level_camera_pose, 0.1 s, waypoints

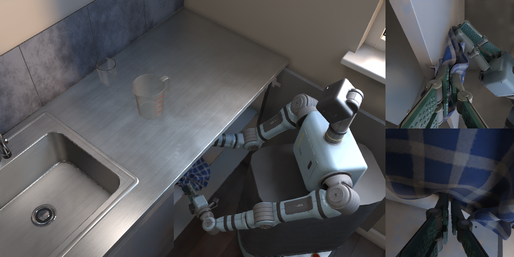R -43 1537 948, -56 73 -40, 76 25 -60, 3. L 45 1546 893, -39 20 90, -8 -98 19, 2. Camera 2090, 3 78 62, 100 -4 0
R489884487444573460576525440003 L511886473461520590492402519002

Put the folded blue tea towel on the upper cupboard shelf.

R487885489445573460576525440007 L511887473461521590492402519000
